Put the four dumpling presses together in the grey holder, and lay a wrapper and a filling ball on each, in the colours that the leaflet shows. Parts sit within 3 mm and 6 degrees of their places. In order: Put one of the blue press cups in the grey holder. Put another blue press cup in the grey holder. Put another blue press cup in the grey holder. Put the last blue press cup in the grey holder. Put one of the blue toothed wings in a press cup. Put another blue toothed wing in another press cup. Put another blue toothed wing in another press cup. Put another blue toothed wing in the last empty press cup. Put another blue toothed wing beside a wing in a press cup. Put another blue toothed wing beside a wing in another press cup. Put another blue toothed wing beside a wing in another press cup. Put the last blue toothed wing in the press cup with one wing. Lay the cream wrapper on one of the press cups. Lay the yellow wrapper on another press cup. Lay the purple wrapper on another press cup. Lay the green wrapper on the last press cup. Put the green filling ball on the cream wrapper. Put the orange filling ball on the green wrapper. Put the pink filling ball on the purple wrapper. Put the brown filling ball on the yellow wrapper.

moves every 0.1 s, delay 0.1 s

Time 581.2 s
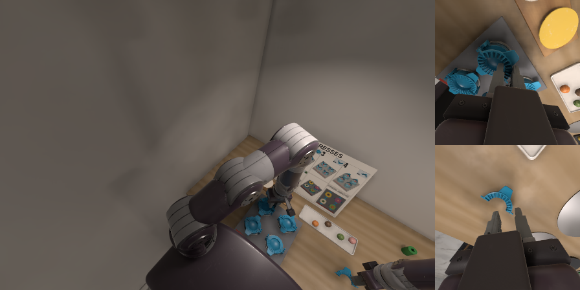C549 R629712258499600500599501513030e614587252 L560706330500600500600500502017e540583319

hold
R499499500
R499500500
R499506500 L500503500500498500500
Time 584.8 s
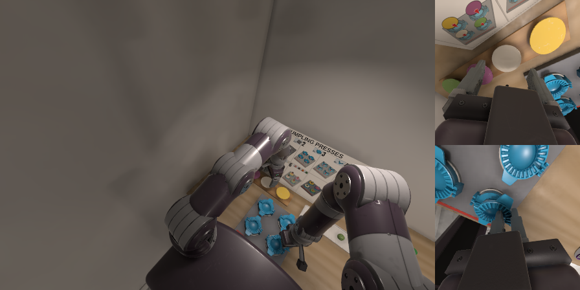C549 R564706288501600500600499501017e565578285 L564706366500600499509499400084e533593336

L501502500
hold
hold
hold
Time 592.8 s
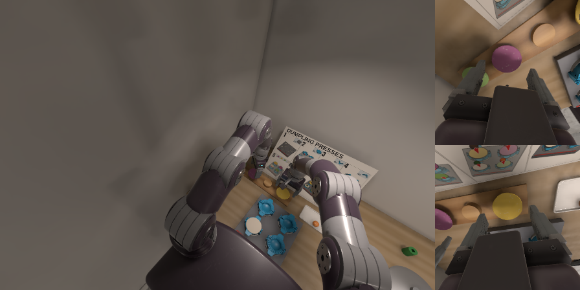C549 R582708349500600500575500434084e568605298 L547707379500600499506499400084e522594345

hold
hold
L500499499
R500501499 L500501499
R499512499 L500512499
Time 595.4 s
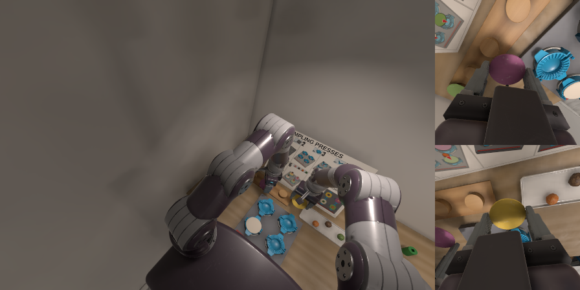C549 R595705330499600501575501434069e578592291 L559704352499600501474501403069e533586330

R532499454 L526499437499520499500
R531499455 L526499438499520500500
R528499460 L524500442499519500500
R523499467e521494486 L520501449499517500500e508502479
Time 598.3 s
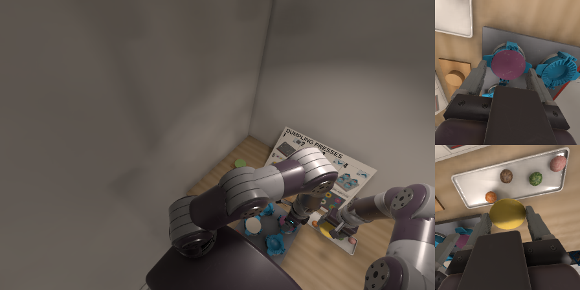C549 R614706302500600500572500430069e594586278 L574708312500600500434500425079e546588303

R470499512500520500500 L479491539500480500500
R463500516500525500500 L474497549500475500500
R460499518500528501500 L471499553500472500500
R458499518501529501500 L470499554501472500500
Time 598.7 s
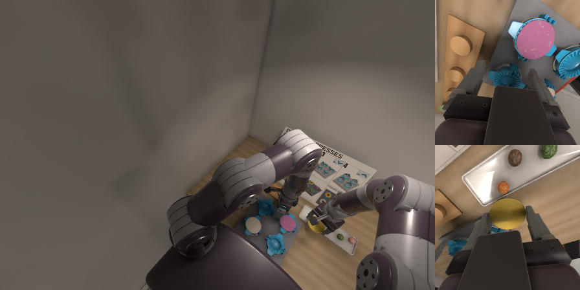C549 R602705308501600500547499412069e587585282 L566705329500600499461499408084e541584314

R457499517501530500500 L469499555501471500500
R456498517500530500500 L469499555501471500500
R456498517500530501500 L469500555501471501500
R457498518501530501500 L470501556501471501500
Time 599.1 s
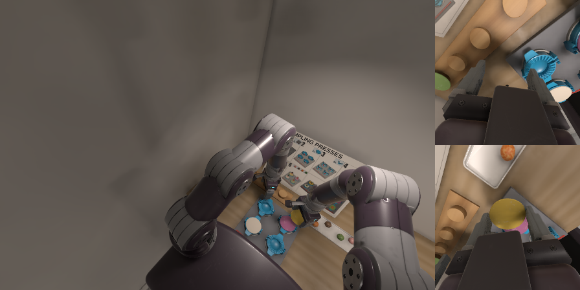C549 R584705315501600499505499400069e575584288 L553705352501600499501499400084e531585330

R458499519501531501500 L471501557501471501500
R458499519501530501500 L471501557501471500500
R460500518500529501500 L470500556501471500500
R463500517500527501500 L470499552501472501500
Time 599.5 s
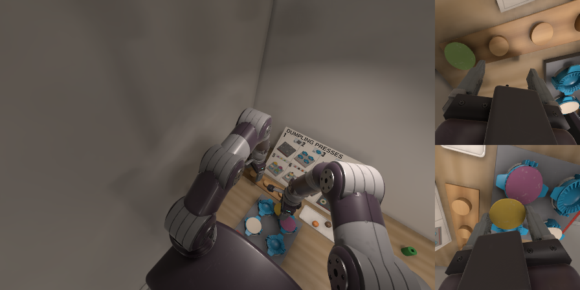C549 R567705323501600500462500408069e563585292 L541706375501600499542499409084e521589343

R469499514501523500500 L473500548501474501500
R476499510501518500500 L478502542501478501500
R484500505501512501500 L485505528501484500500
R492500502500506501500 L492507515501491500500
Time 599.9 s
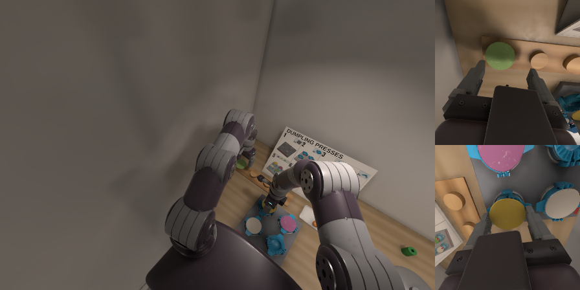C549 R555705329501600500435500424069e554587294 L531706395500600499571499429084e512596352

R497500500500502500500 L497505506
L499501501
L500498499501500500500
hold
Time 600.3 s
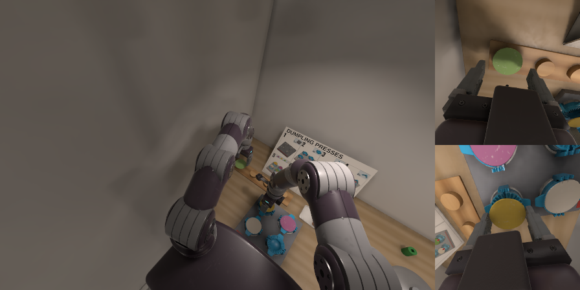C549 R554705329500600500433500426069e552587295 L530708397500600499574499433084e509600354

L500499499
hold
R501499498
R502499497
hold
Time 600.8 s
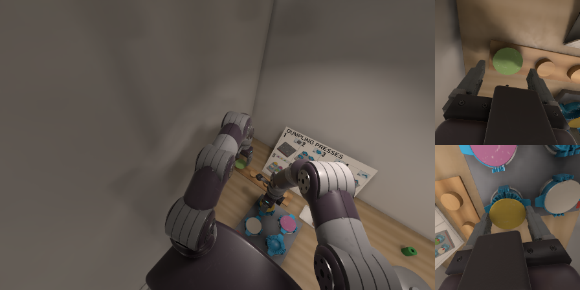C549 R554705329500600500433500426069e552587295 L530709397500600500574500433084e510600354

hold
hold
R500506500 L500511498
R501512500 L500522497
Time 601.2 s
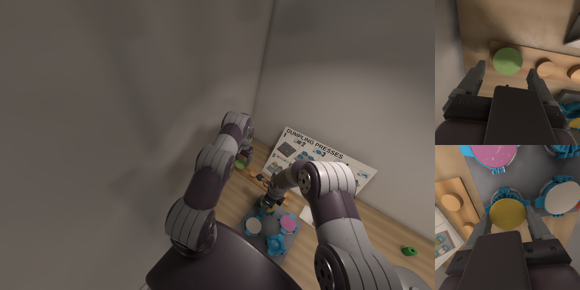C549 R554706329500600500433500426069e552587295 L530709397500600500574500433084e510600354

R501513499 L500522496
R501509499 L500514498
R500505498 L500507498
R499502498501501500514 L499503498501499500482
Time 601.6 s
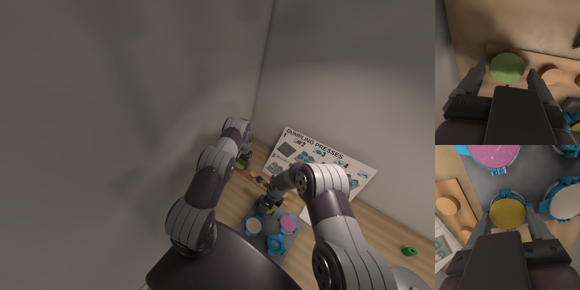C549 R555711329500600500433500426069e553591296 L529717397500600499574500433084e510607354

R499500498500500500503
R500499498500500500500
hold
R501498499500500500507 L500498499
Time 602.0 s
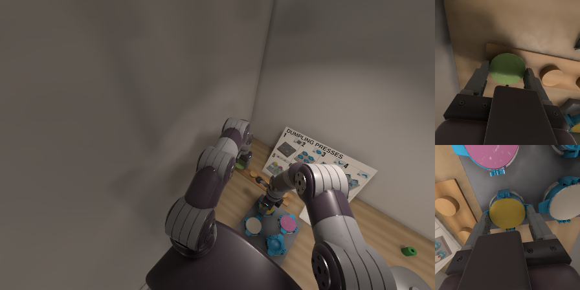C549 R554711329500600500433500426072e553592296 L529718397500600500575500434069e510608355

R501493499 L500490498500501500500
R502487498500499500500 L500480496500502500500
R508486495500497500500 L502471487500505500500
R516488492500494500460 L506469475500509500500
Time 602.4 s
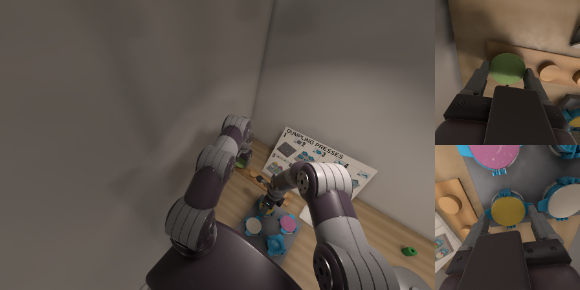C549 R555708329500600500434500425079e553590295 L529713396500600500574500432069e510604354

R528492488500489500460 L510477460500516501500
R537496484500486500464 L513488446499521501500
R543498482500484500500 L516496439499525500500
R546499482500483500500 L517499436499526500500
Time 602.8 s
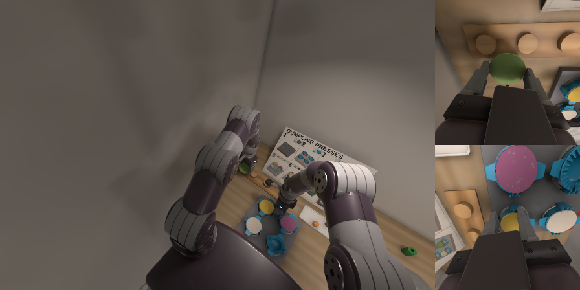C549 R568705324500600500447500415038e560586293 L534705378500600501555501416069e514590347

R548498481500482500500 L516500435499526500500
R549498480500482499500 L515500436499526500500
R549499480500482499500 L516500437499526500500
R548500481500482499500 L516500437499527500500
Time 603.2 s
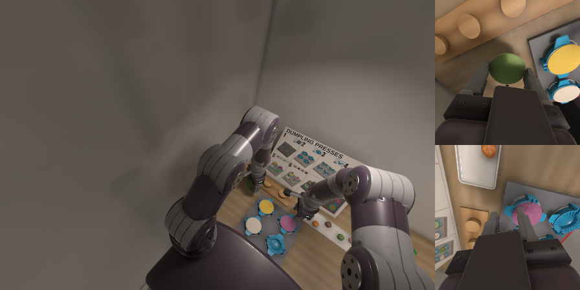C549 R588705316500600500471500404038e574585289 L540705353500600501520501402069e522583336

R549501482500481499500 L516501437499527500500
R549501481500481499500e518504491 L516501438499526500500e528496464
R550500481500482499500 L516499437499526500500
R551499481500482500500 L515498436499527500500
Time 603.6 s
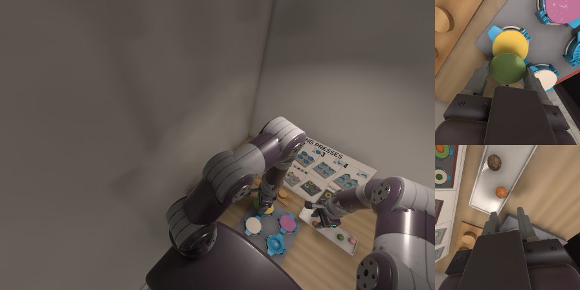C549 R608706309500600500497500400038e587587283 L547706327500600501483501402069e533581321

R550500481500482500500 L513499436499527500500
R547501481500483499500 L512500437500526500500
R540503484500486499500 L512500442500524500500
R531507487500489499500 L511499450500521500500
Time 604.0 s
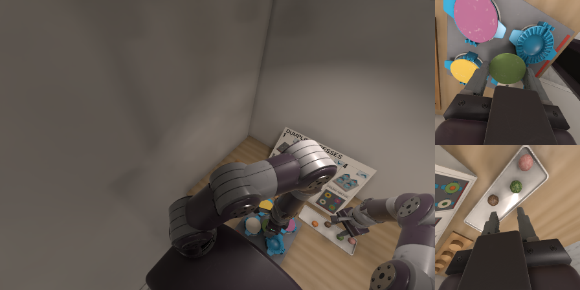C549 R628707301499600501522501403038e600590275 L552706302500600500448500415069e541580302

R519511493499492499500 L507499465500514500500
R511512497 L504500480500508500500
R504507499500498498500 L501501491499504500500
R500502500
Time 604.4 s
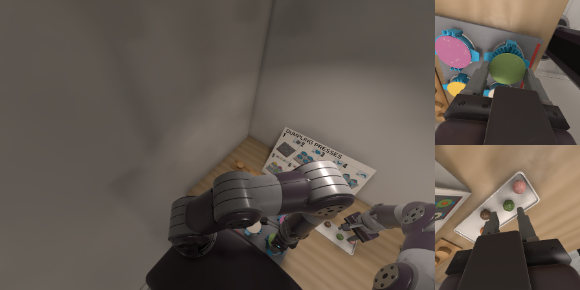C549 R636711299499600500532500405038e605597273 L556706289499600501433500426069e543580289

hold
hold
hold
hold
R499499501
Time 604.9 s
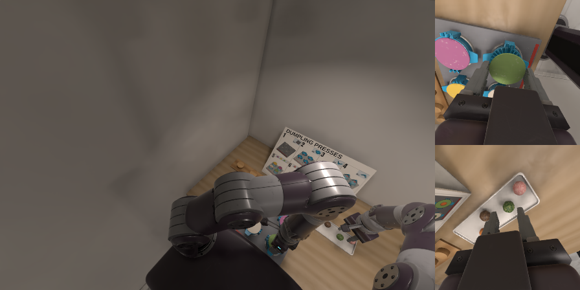C549 R636712298500600500532500405038e605597272 L556706289499600500433500426069e543580288

R498498502
hold
hold
hold
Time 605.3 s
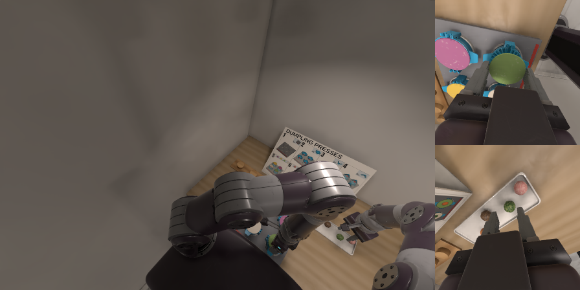C549 R636712299500600500532500405038e605597273 L556706289500600500433499426069e543580288

R498503498 L499505501
R498508496 L499510502
R498518496 L499511502
R499524498 L499509501
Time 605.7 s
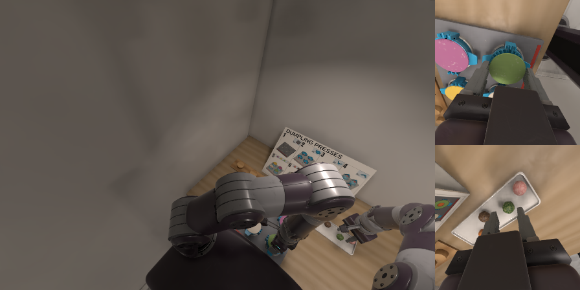C549 R636714298500600500532500405038e606598273 L556709289499600500432499426069e544582288

R499521499 L499506500
R499513500500500500500 L498504500
R498507500 L498503500
R498504500500500500487 L498502500500500499514
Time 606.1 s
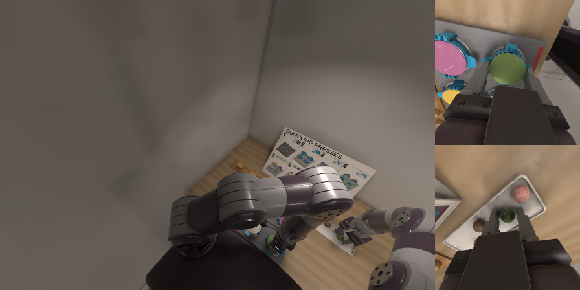C549 R635722298500600500532500405038e607606273 L556712289499600500432499426069e545585289

L499500500500500499503
hold
hold
R499498500 L499498500500500500507
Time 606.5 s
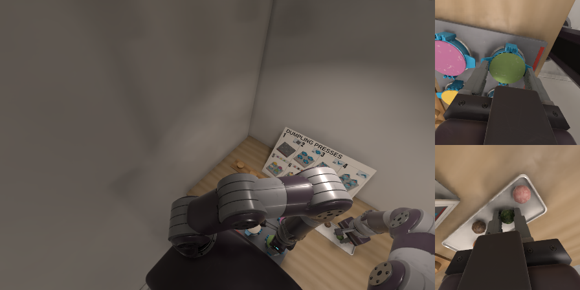C549 R635723298500600500532500405027e607607273 L556712290500600500432500426072e546586289

R499489500 L498493500
R497478500 L496487501
R491465501500501500500 L489485505
R482458502500503500500 L482487510500500500515
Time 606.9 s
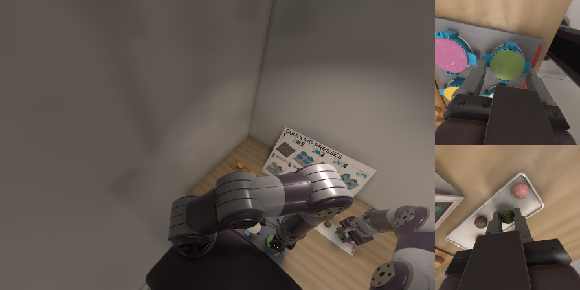C549 R634717298500600500532500405027e606603273 L555709290500600500432500426079e544583289

R467462504500505500500 L473492516
R454471505500507500500e477464510 L467497521e476498519
R445483505499509500500 L462500525e473500524
R437492506499510501500 L457500528e478499529
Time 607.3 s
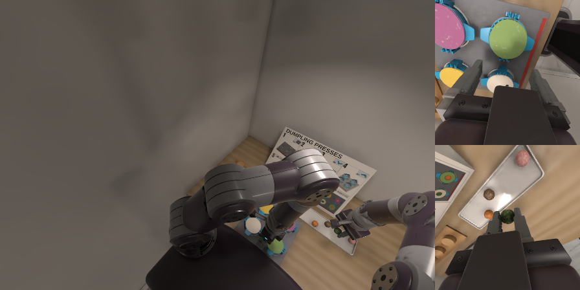C549 R621703300501600501524501403027e598586274 L544705298500600500432500426094e538579295

R433498506500510501500e481492509 L455499529e484498535
R433500505500510501500e462491517 L455499529e481500538
R432501505499510500500 L454500528e477502539
R431500507500510501500 L454499528e471502541
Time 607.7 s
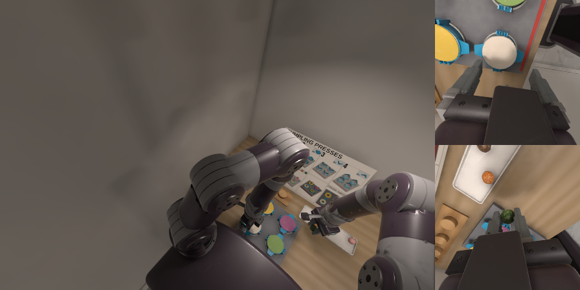C549 R594702302501600500510500400027e584579281 L526706310501600499432500426094e530579309

R431499507500511501500e475498509 L453499529e466502543
R432498506500511501500 L452499529
R431499505500510500500 L453500529
R431498507500510500500 L454499529
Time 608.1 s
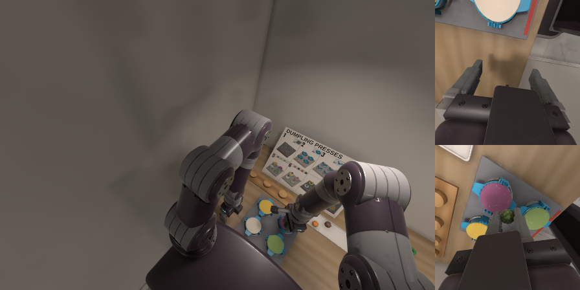C549 R566702305501600500495500400027e565578287 L507706322501600499432500426094e515579328

R435498506500510501500 L459499526
R440498506500509501500 L466498521
R455500504500507502500 L477499514
R472500501500504502500 L487499507
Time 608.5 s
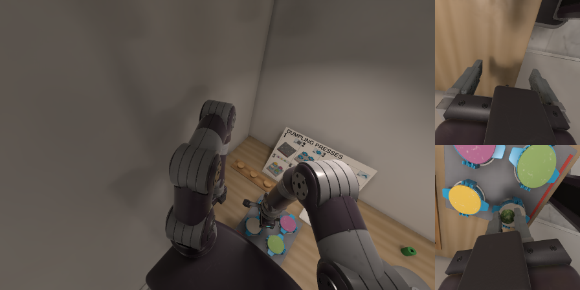C549 R541702308502600500481500402027e545577289 L492705332501600499432500426094e495579339

R487500499501502501500 L495500503
R495500499
hold
R499500499500500501500 L499499499
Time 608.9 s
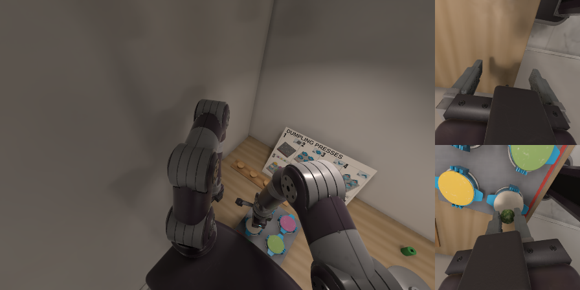C549 R536702309501600500479500402027e539578289 L489706333500600499432500426094e490579341

hold
R500499499
hold
hold
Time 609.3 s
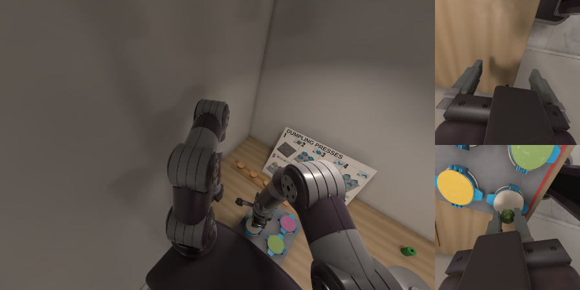C549 R536702309500600500479500402027e539578289 L489706333500600500432500426094e490579341

L501499499
R501500497 L502499498
hold
R501499498
hold
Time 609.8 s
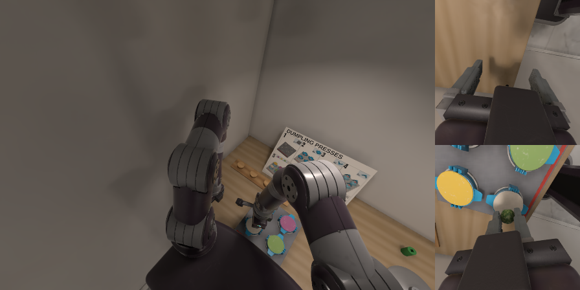C549 R536702308500600500479500402027e539578289 L489706333500600500432500426094e491579340

hold
R500510498
R499520498
R499520498
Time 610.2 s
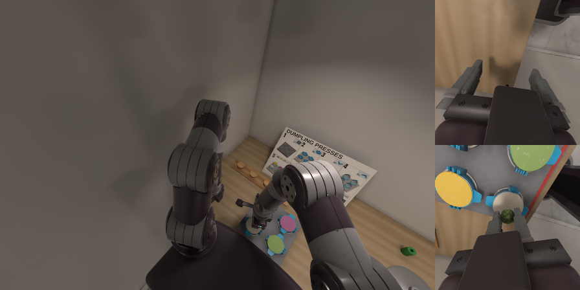C549 R536705308500600500479500402027e539579289 L489706333500600500432500426094e491579341

R499513499
R500507499
R500504498500500500505
hold
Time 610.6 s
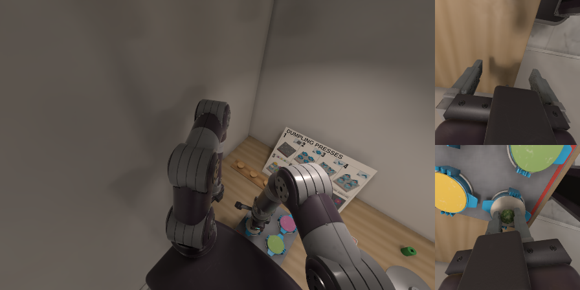C549 R536710308500600500479500402027e538585292 L489706333500600500432500426094e491579340

hold
hold
R500498499500500500504 L500498499
R500491499 L500494498
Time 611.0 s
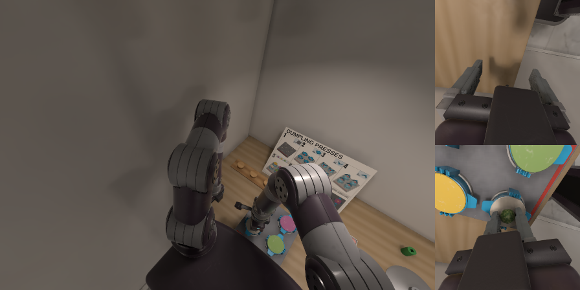C549 R536711308500600500479500402036e538586292 L489706333500600500432500426094e491579340

R501484499 L500491498
R506480498501498500500 L501491498
R514481498500494500500 L501493498
R529488500500488500500
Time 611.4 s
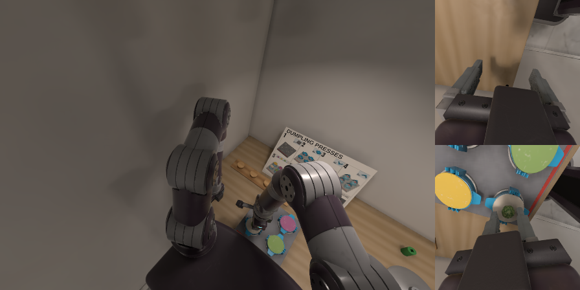C549 R537704308500600500481500402036e539581290 L489703333500600500432500426094e491576339

R543495502500483500500 L500498499
R554500503500480499500
R560501503500477499500
R561501503500476499500
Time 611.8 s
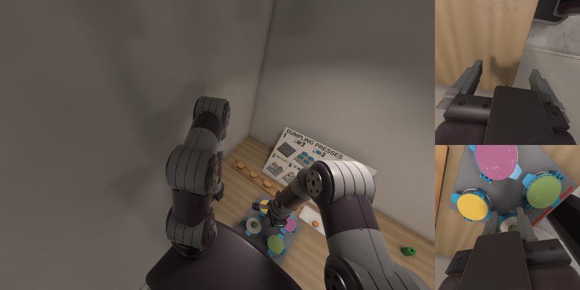C549 R556703309500600500506500400036e552578289 L489702333500600500432500426094e491575338

R561500504500476499500
R561499504500476499500
R562498504500475499500
R562499504500475499500
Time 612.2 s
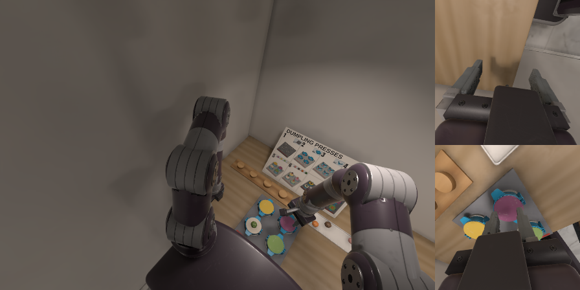C549 R581703311499600500540500408036e570580287 L489702333500600500432500426094e490575338

R561501503500476499500
R556507502500478499500
R549514500500481499500
R534518500500487499500
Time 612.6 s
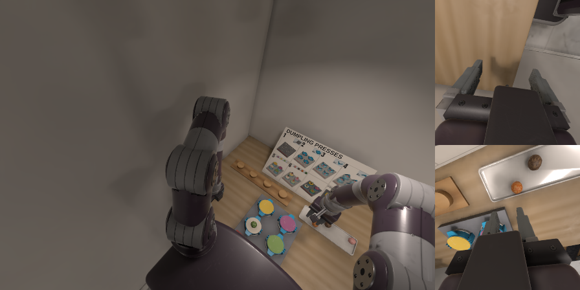C549 R605705313499600500568501427036e586585284 L489702333500600500432500426094e490575338

R520517500500493499500
R509510500501497498500
hold
R499500499
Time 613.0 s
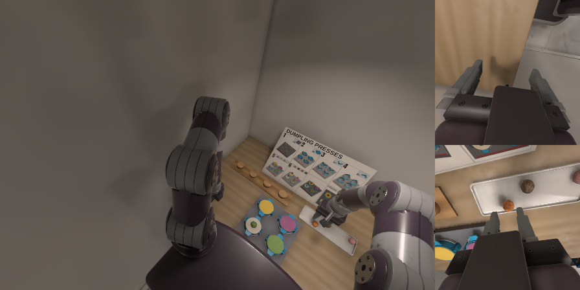C549 R612711313500600500575500434036e592593283 L489702333500600500432500426094e490575338

R499500499500500500500
hold
hold
R502517500
